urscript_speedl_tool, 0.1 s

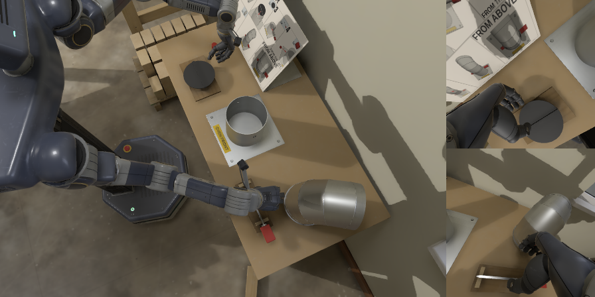R 114 1036 164, -10 98 15, 99 9 9, 67, tips 15 6 124, 21 89 126, 4 88 125, -12 86 122, -28 88 109. L -54 1079 729, -65 71 -28, -65 -70 -28, 39, tips 15 -20 124, 21 -74 125, 4 -74 125, -12 -75 122, -28 -77 109. Base. Camera 1967, -2 95 30, 100 2 0

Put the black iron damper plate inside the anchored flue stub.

speedl(in_tool([-0.191, 0.011, 0.021, 0.00, -0.13, -0.75]), a=5) # right
rq_move(97) # right
set_thumb([0.000, 0.000, 0.000]) # right
set_index([0.000, 0.000, 0.000]) # right
set_middle([0.000, -0.020, 0.000]) # right
set_ring([0.000, 0.000, 0.000]) # right
set_little([0.000, 0.000, 0.000]) # right
speedl(in_tool([0.000, 0.000, 0.000, 0.00, 0.00, 0.00]), a=5) # left
rq_move(151) # left
set_thumb([0.000, 0.000, 0.000]) # left
set_index([0.000, 0.000, 0.000]) # left
set_middle([0.000, 0.000, 0.000]) # left
set_ring([0.000, 0.000, 0.000]) # left
set_little([0.000, 0.000, 0.000]) # left
set_base([0.000, 0.000, 0.00])
